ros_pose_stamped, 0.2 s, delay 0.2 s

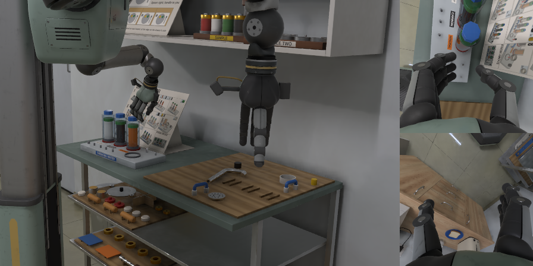R 467 -300 363, 0 0 -100, 0 100 0, 126, tips 0 -75 145, 23 74 147, 0 74 147, -23 74 147. L 72 782 203, -24 38 -89, 61 78 16, 38, tips 0 27 144, 23 -27 146, 0 -28 146, -23 -28 146. Base. Camera 389 -1231 614, -4 97 -23, 100 4 2
right_pose: {position: {x: 0.4674, y: -0.3001, z: 0.3630}, orientation: {x: 0.000, y: -1.000, z: 0.002, w: 0.001}}
right_gripper: {position: 0.1261}
right_thumb: {thumb_x: 0.0000, thumb_y: -0.0753, thumb_z: 0.1451}
right_index: {index_x: 0.0230, index_y: 0.0737, index_z: 0.1467}
right_middle: {middle_x: 0.0000, middle_y: 0.0737, middle_z: 0.1467}
right_ring: {ring_x: -0.0230, ring_y: 0.0737, ring_z: 0.1467}
left_pose: {position: {x: 0.0722, y: 0.7820, z: 0.2027}, orientation: {x: -0.301, y: -0.925, z: -0.147, w: 0.179}}
left_gripper: {position: 0.0376}
left_thumb: {thumb_x: 0.0000, thumb_y: 0.0275, thumb_z: 0.1441}
left_index: {index_x: 0.0230, index_y: -0.0275, index_z: 0.1462}
left_middle: {middle_x: 0.0000, middle_y: -0.0278, middle_z: 0.1464}
left_ring: {ring_x: -0.0230, ring_y: -0.0276, ring_z: 0.1464}
base: {forward: 0.0000, left: 0.0000, turn_left: 0.000}

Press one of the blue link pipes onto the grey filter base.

right_pose: {position: {x: 0.4675, y: -0.3012, z: 0.3625}, orientation: {x: 0.000, y: -1.000, z: 0.001, w: 0.001}}
right_index: {index_x: 0.0230, index_y: 0.0736, index_z: 0.1468}
right_middle: {middle_x: 0.0000, middle_y: 0.0736, middle_z: 0.1468}
right_ring: {ring_x: -0.0230, ring_y: 0.0736, ring_z: 0.1468}
left_pose: {position: {x: 0.1240, y: 0.6674, z: 0.2089}, orientation: {x: -0.417, y: -0.850, z: -0.229, w: 0.227}}
left_gripper: {position: 0.0353}
left_thumb: {thumb_x: 0.0000, thumb_y: 0.0276, thumb_z: 0.1454}
left_index: {index_x: 0.0230, index_y: -0.0264, index_z: 0.1469}
left_middle: {middle_x: 0.0000, middle_y: -0.0248, middle_z: 0.1464}
left_ring: {ring_x: -0.0230, ring_y: -0.0263, ring_z: 0.1472}
base: {forward: 0.0000, left: -0.0001, turn_left: 0.000}
